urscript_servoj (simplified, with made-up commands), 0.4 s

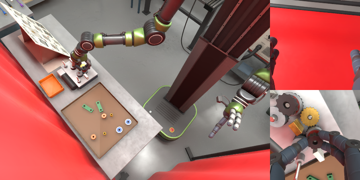R joints 43 10 77 8 -49 167, 462 -561 942, -1 1 -100, -83 55 2, 16, tips 0 -19 145, 12 14 146, -12 16 145. L joints -7 -55 140 -11 -32 13, 359 213 1216, 100 0 7, 7 0 -100, 126, tips 0 75 145, 12 -74 147, -12 -74 147. Torso joints 840. Base. Camera 721 22 1857, -36 -24 -90, -67 74 7
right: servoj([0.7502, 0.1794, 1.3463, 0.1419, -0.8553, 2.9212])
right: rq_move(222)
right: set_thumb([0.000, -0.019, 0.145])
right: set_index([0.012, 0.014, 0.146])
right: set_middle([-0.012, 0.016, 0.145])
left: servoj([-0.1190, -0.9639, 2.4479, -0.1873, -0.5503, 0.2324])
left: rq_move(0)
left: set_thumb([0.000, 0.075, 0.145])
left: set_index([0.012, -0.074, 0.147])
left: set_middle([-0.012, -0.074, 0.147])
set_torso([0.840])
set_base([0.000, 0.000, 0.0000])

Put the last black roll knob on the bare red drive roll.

right: servoj([0.7570, 0.1829, 1.3425, 0.2031, -0.8702, 2.8166])
right: rq_move(211)
right: set_thumb([0.000, -0.023, 0.145])
right: set_index([0.012, 0.017, 0.146])
right: set_middle([-0.012, 0.019, 0.146])
left: servoj([-0.1175, -0.9630, 2.4475, -0.1847, -0.5508, 0.2292])
set_base([0.000, 0.000, 0.0003])
